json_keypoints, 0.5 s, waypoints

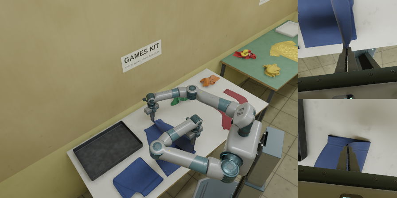R 780 -139 116, 0 0 -100, -41 -91 0, 5. L 358 -2 193, 0 0 -100, -41 -91 0, 4. Base. Camera 121 976 1625, 37 -61 -70, -88 -47 -6
{"right": {"points": [780.5, -139.4, 235.7, 785.2, -128.2, 115.7, 775.2, -150.6, 115.8]}, "left": {"points": [358.3, -1.7, 313.2, 353.3, -13.0, 193.2, 363.1, 9.1, 193.2]}, "base": [0.0, 0.0, 0.000]}

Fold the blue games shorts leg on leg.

{"right": {"points": [776.1, -147.4, 235.3, 780.0, -138.4, 115.3, 771.9, -156.6, 115.3]}, "left": {"points": [358.0, -2.1, 313.4, 352.8, -13.9, 193.4, 363.1, 9.2, 193.4]}, "base": [3.0, 6.5, 0.000]}
